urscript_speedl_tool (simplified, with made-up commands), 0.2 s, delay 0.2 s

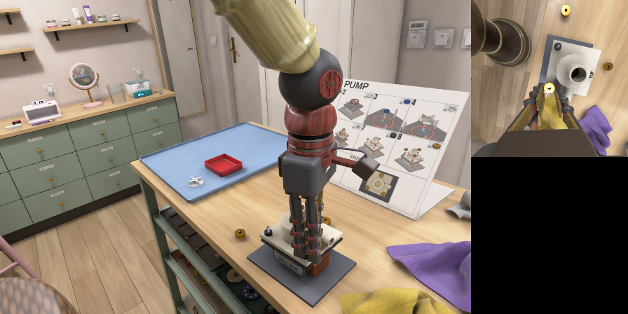R 91 364 408, 1 100 0, 58 0 81, 22. Camera 466, -4 42 91, 99 11 0

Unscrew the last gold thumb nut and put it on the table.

speedl(in_tool([0.006, -0.022, -0.004, -0.03, -0.02, 1.92]), a=5)
rq_move(193)
